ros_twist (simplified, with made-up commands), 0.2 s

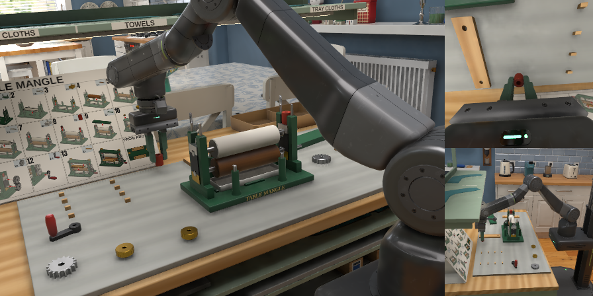R 726 156 835, 0 0 -100, 0 100 0, 20. Base. Camera -240 480 1184, 84 -44 -32, -49 -87 -7

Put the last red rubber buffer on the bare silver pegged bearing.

twist: {linear: {x: -0.138, y: -0.005, z: 0.064}, angular: {x: 0.00, y: 0.00, z: 0.00}}
gripper: {position: 0.014}
cmd_vel: {linear: {x: 0.000, y: 0.000}, angular: {z: 0.00}}
